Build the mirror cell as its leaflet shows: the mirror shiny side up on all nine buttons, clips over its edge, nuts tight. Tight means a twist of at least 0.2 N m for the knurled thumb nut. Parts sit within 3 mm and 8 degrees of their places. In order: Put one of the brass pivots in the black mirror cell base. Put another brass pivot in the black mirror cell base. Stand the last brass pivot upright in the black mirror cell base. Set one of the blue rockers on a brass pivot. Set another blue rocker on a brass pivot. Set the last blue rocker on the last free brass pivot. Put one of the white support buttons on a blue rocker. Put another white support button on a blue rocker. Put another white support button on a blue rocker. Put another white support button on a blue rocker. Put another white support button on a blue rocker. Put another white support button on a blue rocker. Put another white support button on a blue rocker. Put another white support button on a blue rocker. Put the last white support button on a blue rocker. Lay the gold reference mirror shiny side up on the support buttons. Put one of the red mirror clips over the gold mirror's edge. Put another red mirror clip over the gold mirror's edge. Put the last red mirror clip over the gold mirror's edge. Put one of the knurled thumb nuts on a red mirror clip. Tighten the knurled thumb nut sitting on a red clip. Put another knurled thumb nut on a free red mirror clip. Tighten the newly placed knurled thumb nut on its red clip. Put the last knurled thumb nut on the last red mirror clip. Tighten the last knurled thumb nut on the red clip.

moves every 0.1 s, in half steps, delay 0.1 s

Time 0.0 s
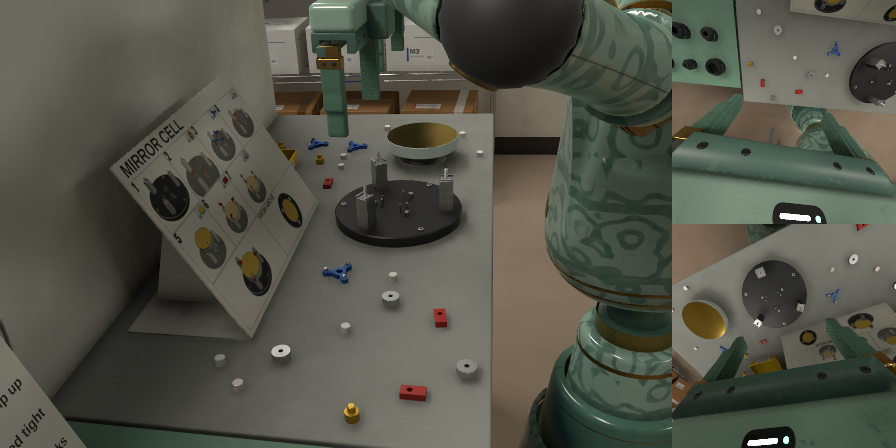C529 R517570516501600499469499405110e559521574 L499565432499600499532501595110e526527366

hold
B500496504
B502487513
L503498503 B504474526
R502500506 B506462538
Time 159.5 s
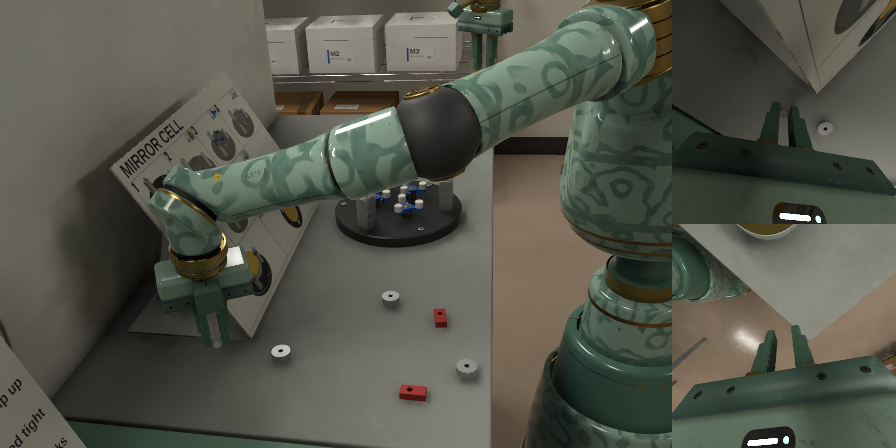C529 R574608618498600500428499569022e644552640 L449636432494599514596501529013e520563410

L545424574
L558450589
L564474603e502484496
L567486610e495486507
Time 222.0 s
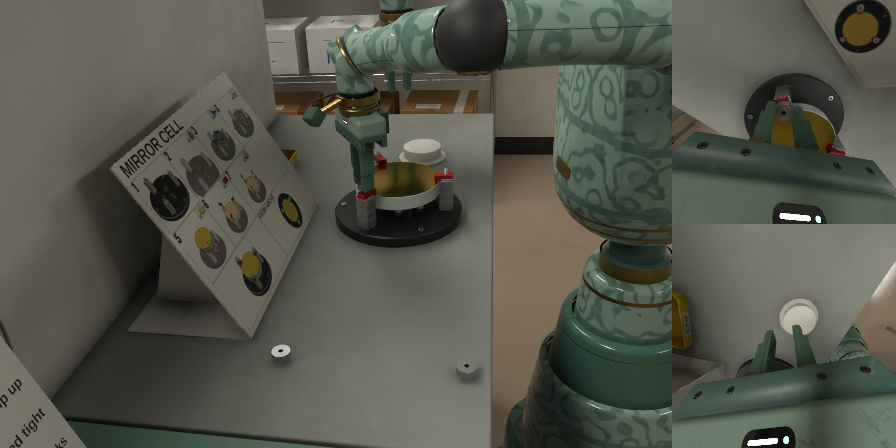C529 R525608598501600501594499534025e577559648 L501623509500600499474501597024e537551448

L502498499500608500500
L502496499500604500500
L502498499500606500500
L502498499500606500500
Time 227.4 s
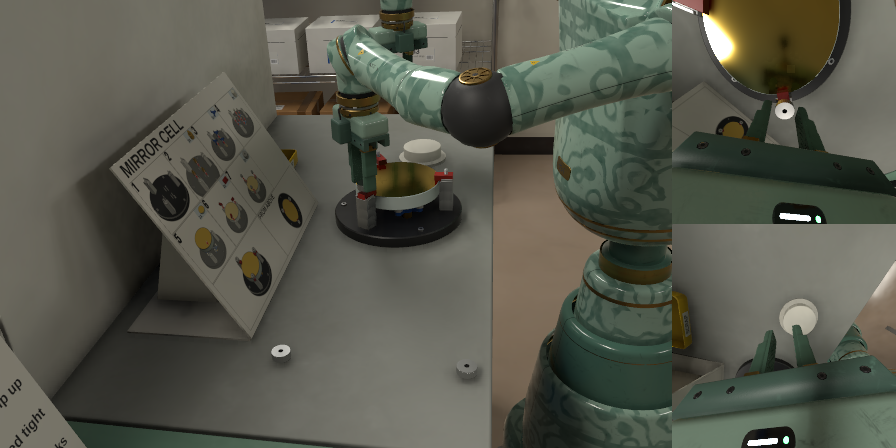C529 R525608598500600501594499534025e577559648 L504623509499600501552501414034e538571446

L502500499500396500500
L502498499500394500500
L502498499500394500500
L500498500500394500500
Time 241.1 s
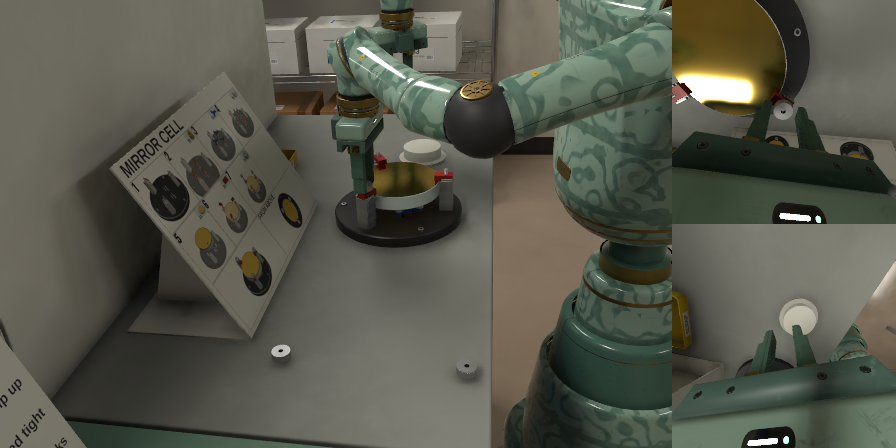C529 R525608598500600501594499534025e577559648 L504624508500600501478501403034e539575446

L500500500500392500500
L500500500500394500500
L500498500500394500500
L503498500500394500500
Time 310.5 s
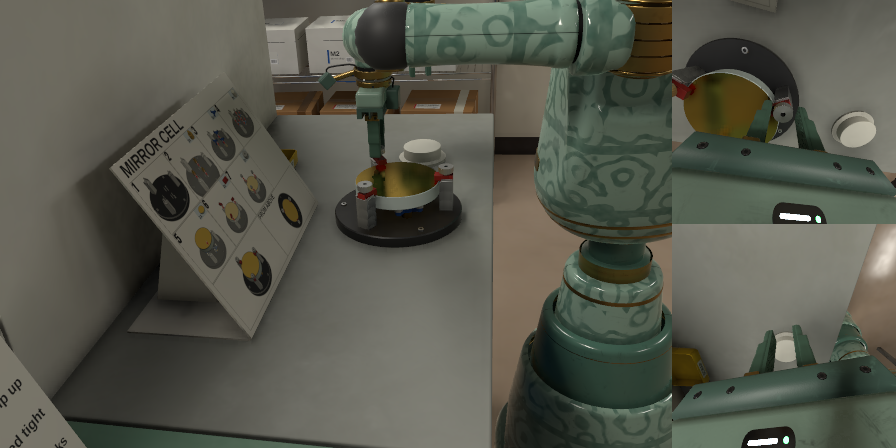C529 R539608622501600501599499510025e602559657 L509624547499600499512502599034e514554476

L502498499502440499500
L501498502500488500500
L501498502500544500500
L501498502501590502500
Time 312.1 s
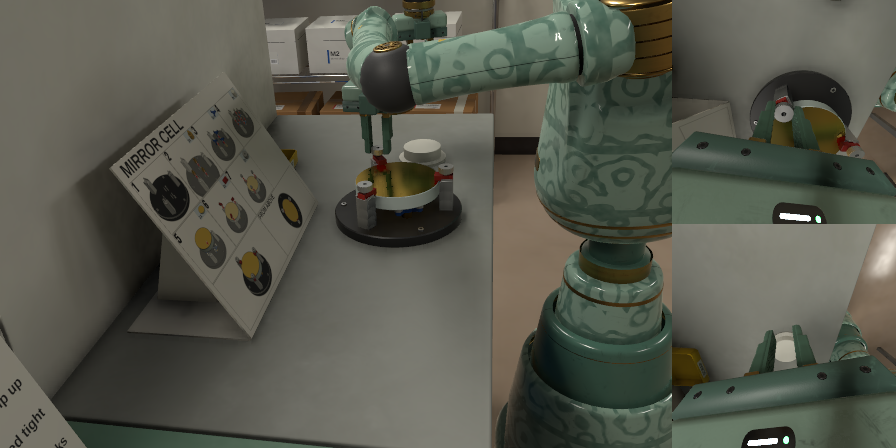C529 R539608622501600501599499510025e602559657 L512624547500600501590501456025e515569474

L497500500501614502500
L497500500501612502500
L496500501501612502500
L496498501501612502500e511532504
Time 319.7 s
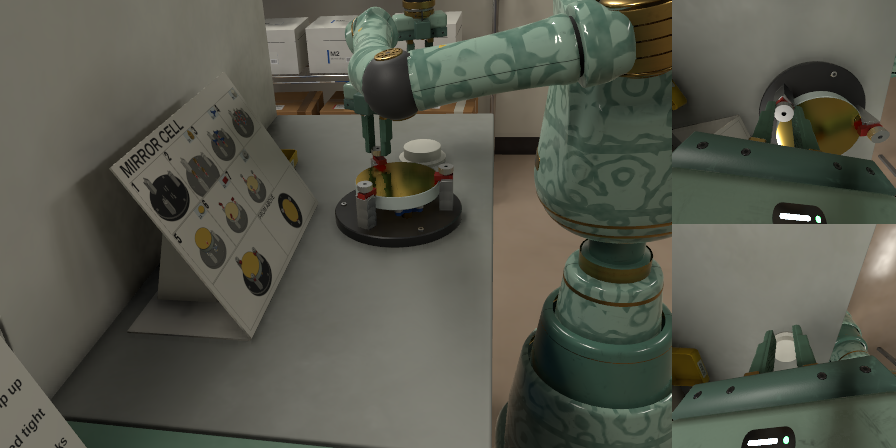C529 R539608622501600501599499510025e602559657 L512624547500600501571501430024e515571474

L500500500501612502500
L500500500501614502500e510534502
L499500498500614500500
L497500500500614500500
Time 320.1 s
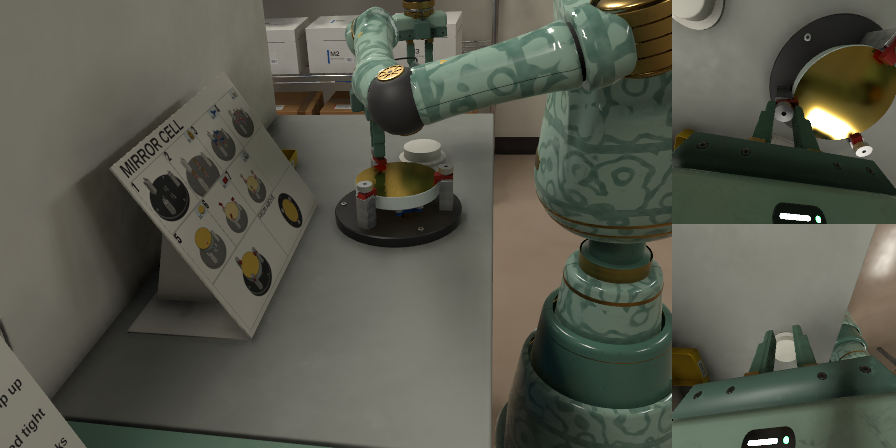C529 R539608622501600501599499510025e602559657 L512624545500600501497501400024e516577474

L497500500500612500500
L497500500501614502500e512532505
L497500500501614502500
L499500498501614502500
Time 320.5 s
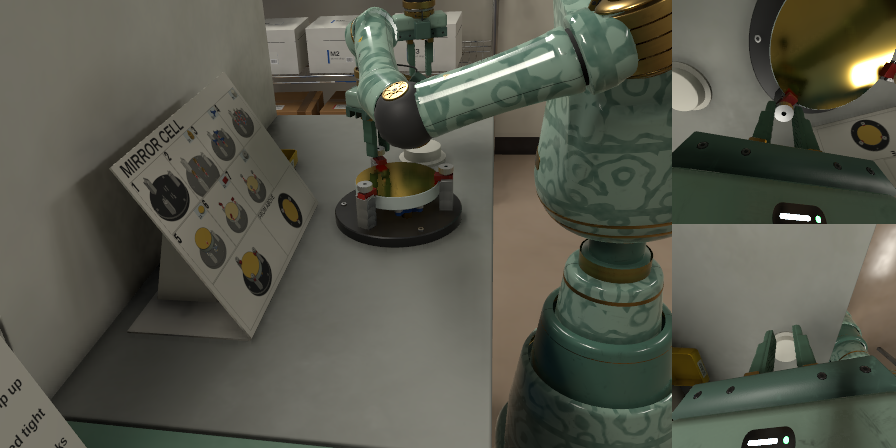C529 R539608622501600501599499510025e602559657 L511624545501600500425501434024e519583475

L500500500500612500500e515532509
L500500500500612500500
L499500498500612500500
L499500498500614500500
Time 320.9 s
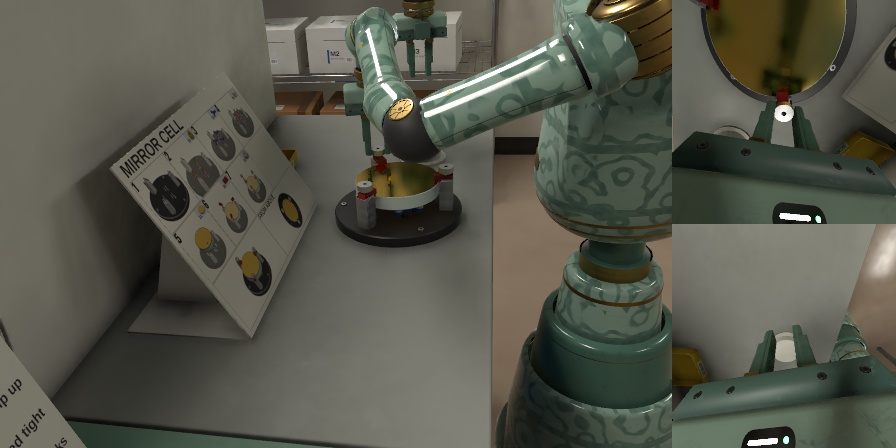C529 R539608622501600501599499510025e602559657 L510624545501600499400501509024e521589477

L499500498500606500500e517530512
L500500500500568500500
L500500500500528500500
hold
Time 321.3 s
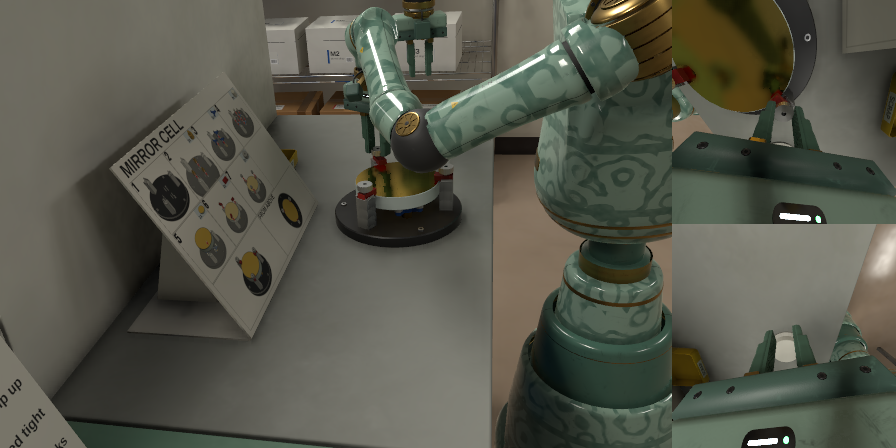C529 R539608622501600501599499510025e602559657 L510624545501600499423502564024e524594479

hold
L500500500500494500515
L500500500500484500510
L500500500500448500500
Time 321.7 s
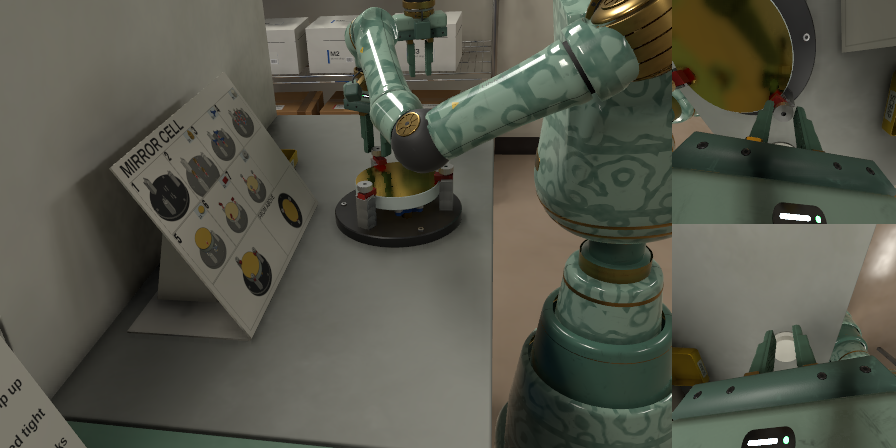C529 R539608622501600501599499510025e602559657 L509624545501600498423501563039e524594479

L501498502501412502500
L500498500501392502500e485476489
L502498499502386499500
L502500499502386499500
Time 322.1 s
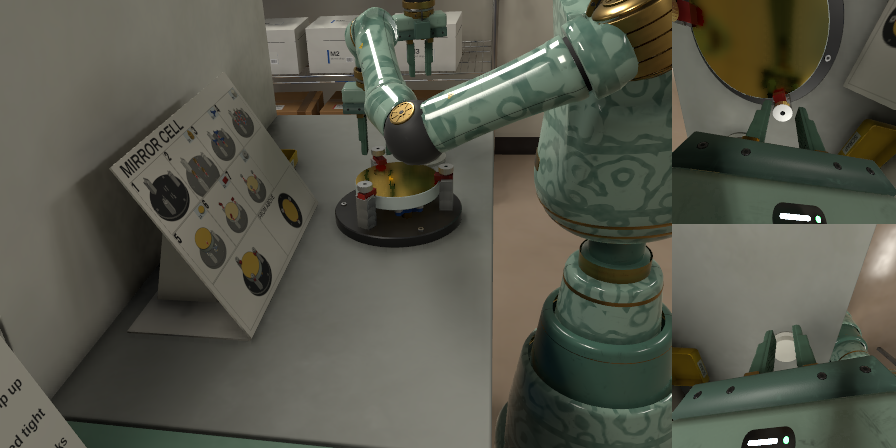C529 R539608622501600501599499510025e602559657 L510624545501600499400501506034e522590477

L502500499500386500500
L501498502500388500500e489476493
L501498502500386500500
L502498499500386500500
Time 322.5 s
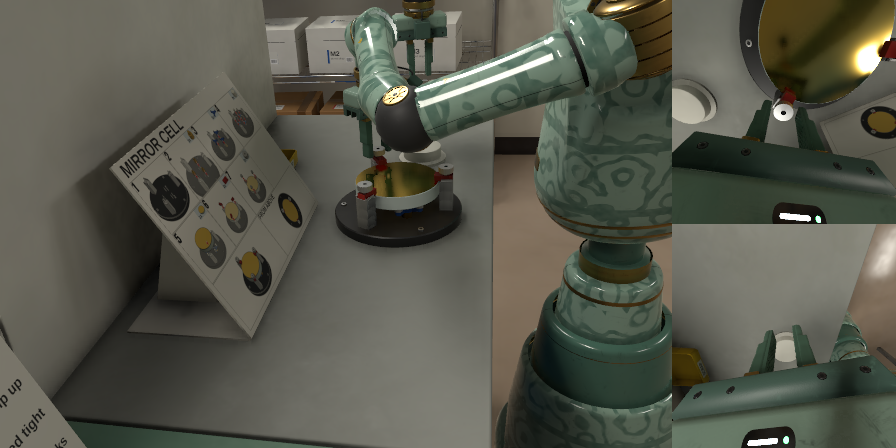C529 R539608622501600501599499510025e602559657 L511624545501600500428501431034e519584475

L502498499500386500500
L502498499502388499500
L500498500500388500500e493478495
L500498500500388500500
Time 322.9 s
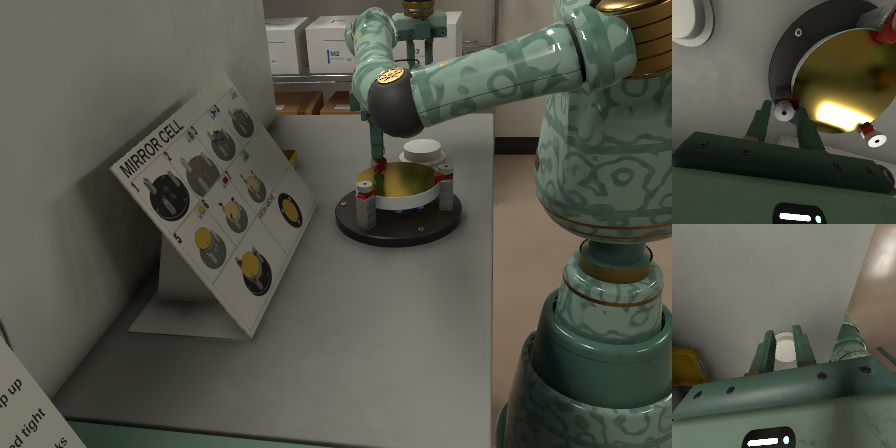C529 R539608622501600501599499510025e602559657 L512624545500600501502501400034e517578474

L500500500500388500500
L502500499500388500500
L502498499500386500500
L500498500500386500500
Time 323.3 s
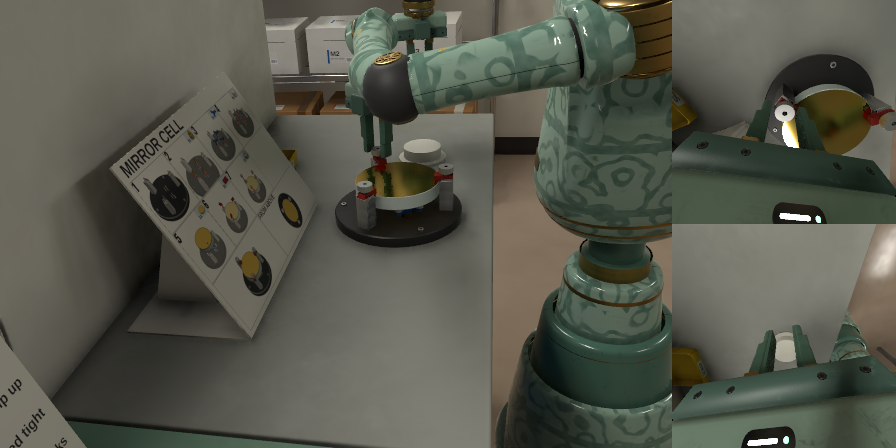C529 R539608622501600501599499510025e602559657 L512624547499600501574501433034e515572474

L500498500502386499500
L500498500502388499500e497476500
L502498499500388500500
L502500499500386500500
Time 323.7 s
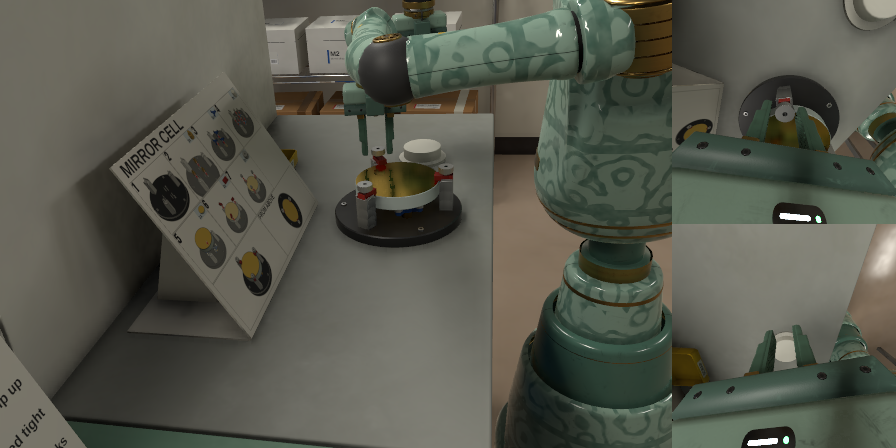C529 R539608622501600501599499510025e602559657 L511624547499600501600501508034e514566474

L502500499500386500500
L502498499500388500500
L502498499502388499500
L500498500502386499500
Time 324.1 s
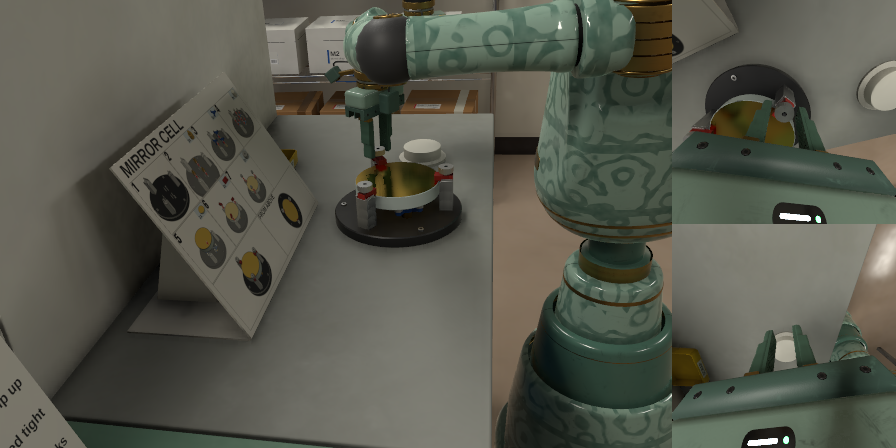C529 R539608622501600501599499510025e602559657 L510624547498600499562502578034e514559474

L500498500500388500500
L501498502500388500500
L503498500500396500466
L502498499502436499500
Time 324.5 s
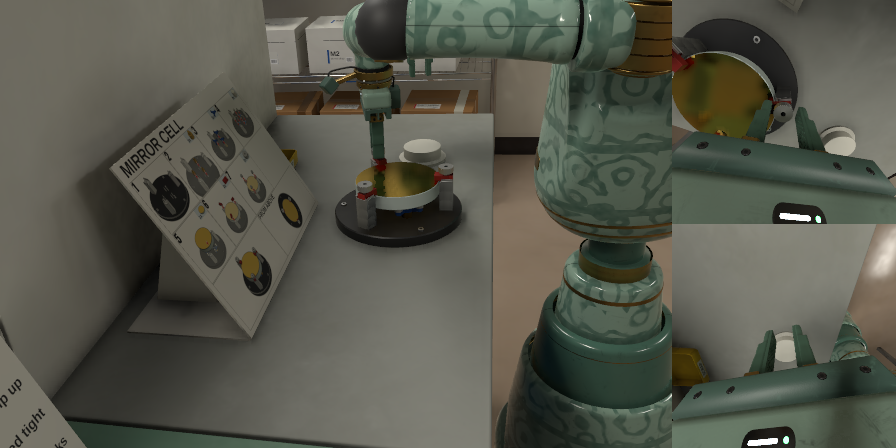C529 R539608622501600501599499510025e602559657 L509624546499600499485501599034e514552476

L502500499502486499500
L500500500500544500500e498520494
L500500500500588500500
L500500500500610500500
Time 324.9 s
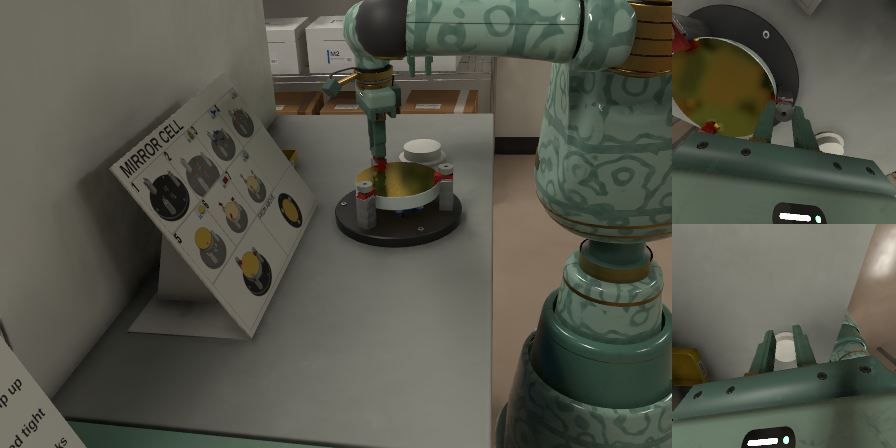C529 R539608622501600501599499510025e602559657 L509624546500600499487501599024e514551476

L500500500500616500500
L500500500500614500500
L500500500500612500500
L500500500500612500500
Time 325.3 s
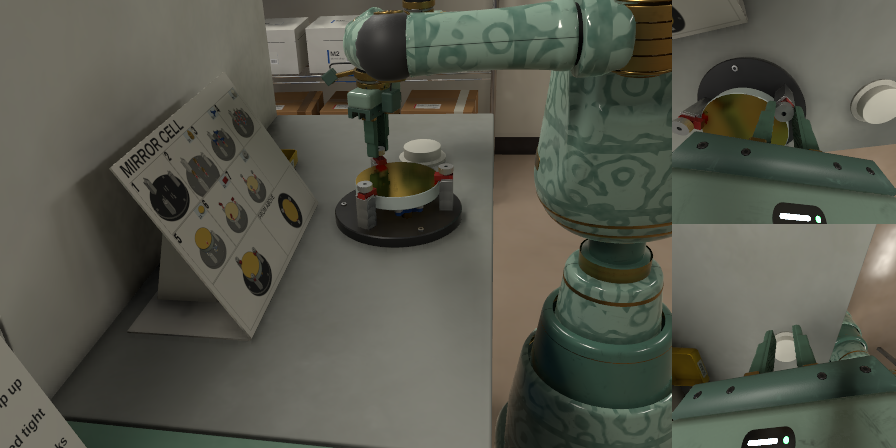C529 R539608622501600501599499510025e602559657 L510624547499600499565501576024e514558475

L500500500501614502500
L500500500500614500500
L499500498500612500500
L499500498500614500500e505538496
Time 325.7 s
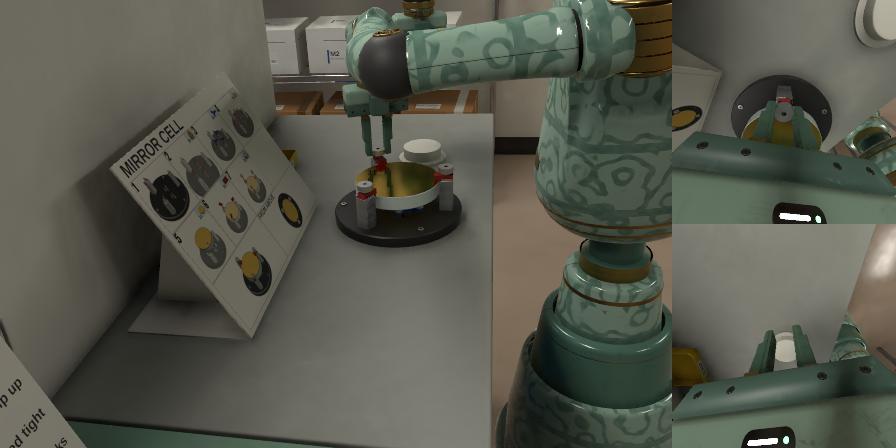C529 R539608622501600501599499510025e602559657 L511624547499600500600501506024e514564474

L499500498500614500500
L499500498500614500500
L499500498500614500500
L499498498500612500500
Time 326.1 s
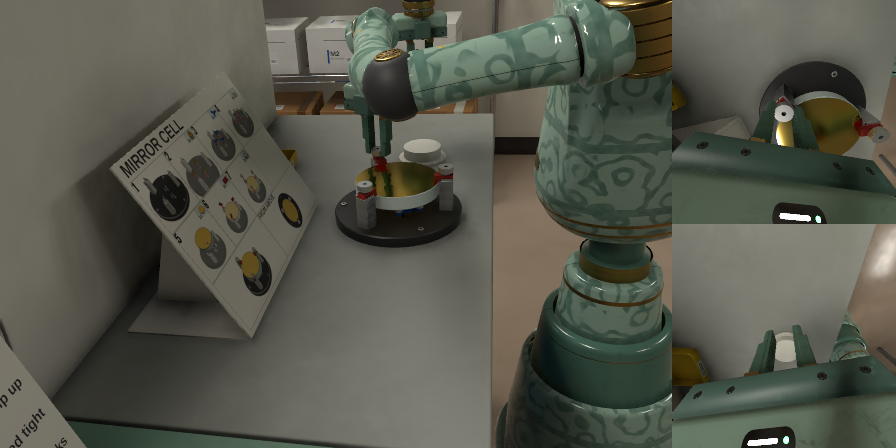C529 R539608622501600501599499510025e602559657 L512624547500600501572501430024e515571474

L499498498500614500500
L499500498500614500500
L499500498501614502500e510534502
L499500498501612502500
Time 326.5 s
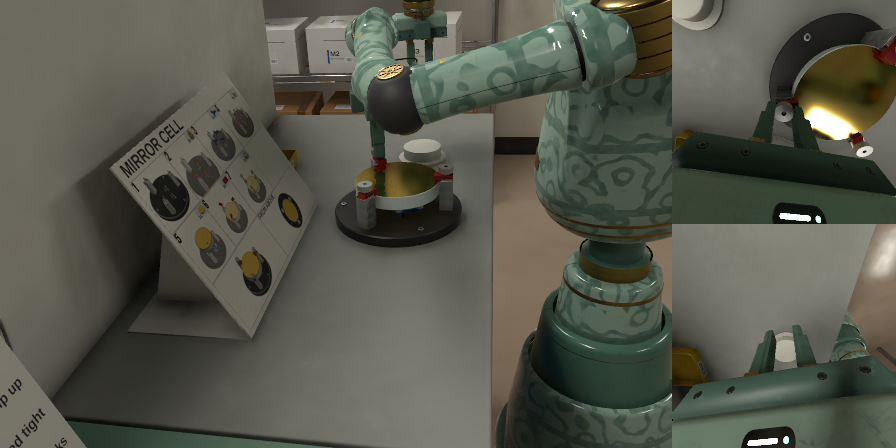C529 R539608622501600501599499510025e602559657 L512624545501600501498501400024e516576474

L499500498500614500500
L500500500500614500500
L500500500500612500500e514532507
L500500500500612500500
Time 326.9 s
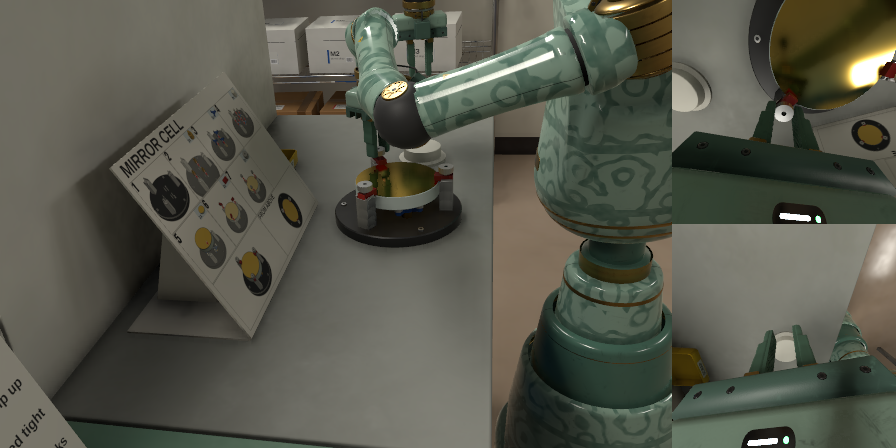C529 R539608622501600501599499510025e602559657 L511624545501600500425501433024e518582475

L500498500502614499500
L500498500502614499500
L500498500500614500500e517532512
L500498500500612500500
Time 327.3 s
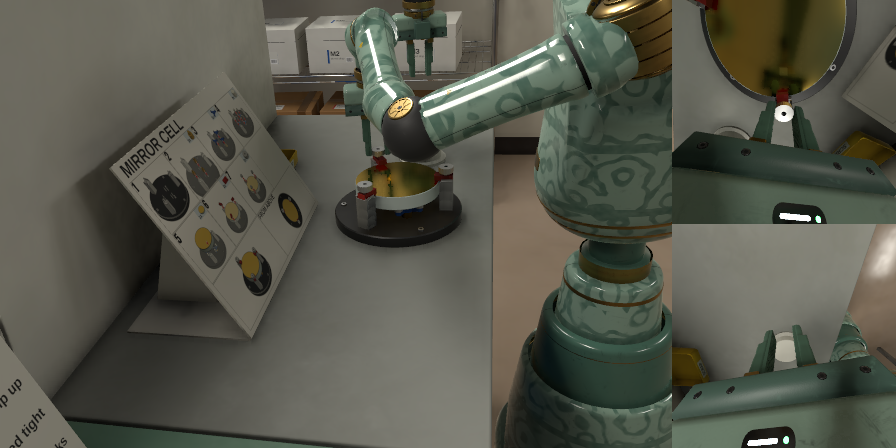C529 R539608622501600501599499510025e602559657 L510625545501600499400501510024e521588476

L498498501501606502500
L498498501503566500500
L500498500500526500500
hold
